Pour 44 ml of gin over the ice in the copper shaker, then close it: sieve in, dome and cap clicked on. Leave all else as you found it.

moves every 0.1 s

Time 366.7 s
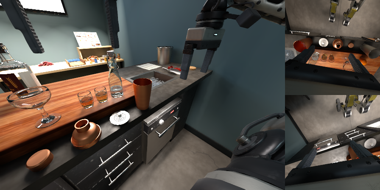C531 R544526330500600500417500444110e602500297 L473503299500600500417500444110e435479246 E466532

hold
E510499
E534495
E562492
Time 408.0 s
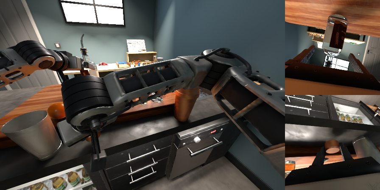C528 R459560305461582541427500431045e546512312 L422526374494537593400500493110e388528265 E489529

R523455508500504500500
R528457510500506500500
R532460512500507500500
R535462514500507499500
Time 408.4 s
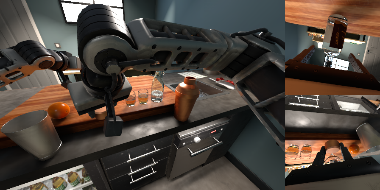C528 R471542309464582544422499437045e558504310 L422526374494537593400500493110e388528265 E489529

R538464514500508499500
R539467514500509500500
R541470515500509500500
R543472516500509499500
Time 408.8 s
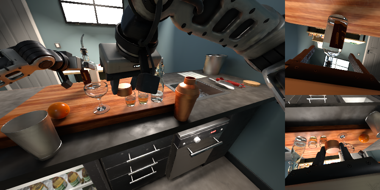C528 R489527315470582548415500448045e573500306 L422526374494537593400500493110e388528265 E489529

R544474516500509500500
R545476517500509500500e532499486
R546478517500508500500e531500485
R547481517500508499500
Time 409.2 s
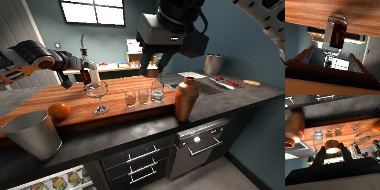C528 R508516323476583551409499459045e587501300 L422526374494537593400500493110e388528265 E489529

R548484517500508499500
R548488517500507500500
R549494517501505500500
R548501517501503500500
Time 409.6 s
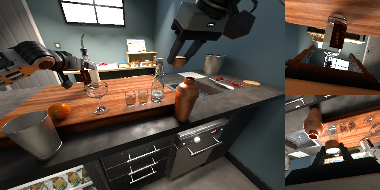C528 R530511330482582553405500468045e600506294 L422526374494537593400500493110e388528265 E489529

R539511514500502499500
R528520511
R515524506
R506523502
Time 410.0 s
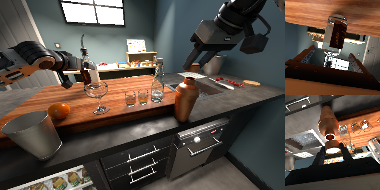C528 R543518335483583554405500469045e609514289 L422526374494537593400500493110e388528265 E489529

R501514500
R500504500
hold
hold
R500501500
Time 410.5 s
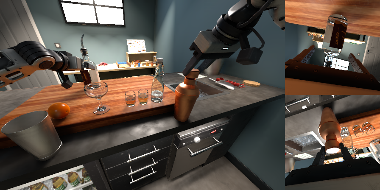C528 R543522335483583554405500470045e610516288 L422526374494537593400500493110e388528265 E489529

R500502500
R500504500e503501497
R500505500e503500496
R500506500
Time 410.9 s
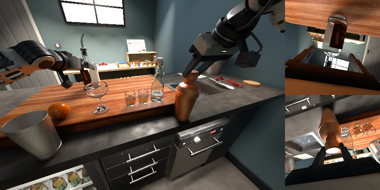C528 R543523335483583554405500470045e611516287 L422526374494537593400500493110e388528265 E489529

R500505500
R500503500
R500501500
hold
hold
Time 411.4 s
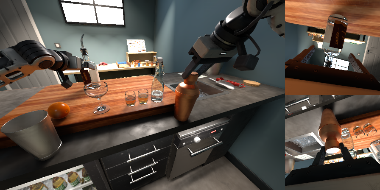C528 R543525335483583554405500470045e611516287 L422526374494537593400500493110e388528265 E489529

R500505500
R500509500
R500510500
R500509500
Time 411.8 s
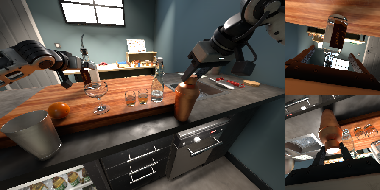C528 R543527336483582554405500470045e612518286 L422526374494537593400500493110e388528265 E489529

R500510500
R500512500
R500512500
hold
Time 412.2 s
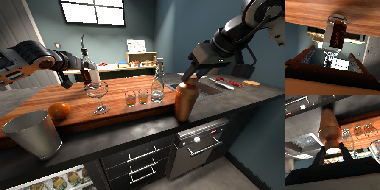C528 R543528336482581556405500470045e613518286 L422526374494537593400500493110e388528265 E489529

hold
R500506500
R500502500497500499530
R500501500
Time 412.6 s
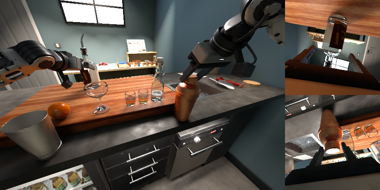C528 R543528335483582555405500470071e612518286 L422526374494537593400500493110e388528265 E489529

R500499500499500500500
hold
R500498499500500500506
R501493496
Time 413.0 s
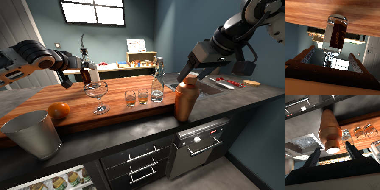C528 R543527335483582554405500470081e612518286 L422526374494537593400500493110e388528265 E489529

R503486491502500500512
R506484481504500501500
R509487471505500502517
R513493461506500502500
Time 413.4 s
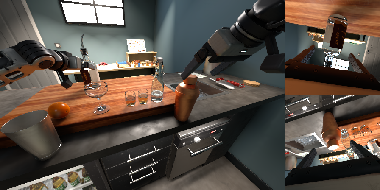C528 R546521325481578559405500470110e615517282 L422526374494537593400500493110e388528265 E489529

R514499456507500502500
R512500462506500502500
R509500472503500501500
R504500486
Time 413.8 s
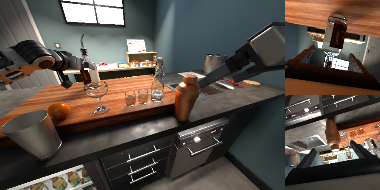C528 R551521310480573565405500470110e622521272 L422526374494537593400500493110e388528265 E489529

R501500496500500500500
hold
hold
hold
